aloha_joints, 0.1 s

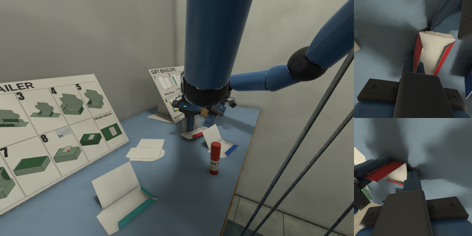R joints -13 30 50 33 -86 -13, 542 17 16, -20 51 -84, 31 -78 -55, 0. L joints -14 20 72 0 -93 -55, 544 102 19, -1 0 -100, -93 -36 0, 4. Torso joints 687. Base. Camera -87 327 321, 90 -24 -35, -26 -96 -2
[-0.241, 0.354, 1.265, -0.002, -1.627, -0.961, 0.05, -0.230, 0.526, 0.864, 0.577, -1.497, -0.219, 0.00, 0.687, 0.000, 0.000, 0.000]

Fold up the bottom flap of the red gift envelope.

[-0.240, 0.355, 1.231, 0.000, -1.589, -0.959, 0.00, -0.240, 0.525, 0.867, 0.581, -1.492, -0.207, 0.05, 0.687, 0.000, 0.000, 0.000]
